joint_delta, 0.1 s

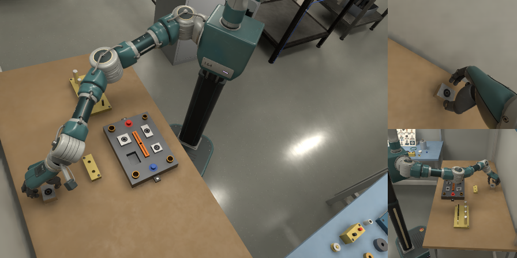R joints 75 31 -79 47 45 -66 68, 755 -316 56, 0 0 -100, 74 -67 0, 48, tips 15 15 124, 24 78 125, 6 78 125, -10 40 66, -22 39 59. Torso joints 730. Base. Camera 934 80 980, -58 -4 -81, -37 91 21

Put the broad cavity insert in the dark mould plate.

R496498500499498503503499t500500500i500500500r500500500l500500500 B500500500
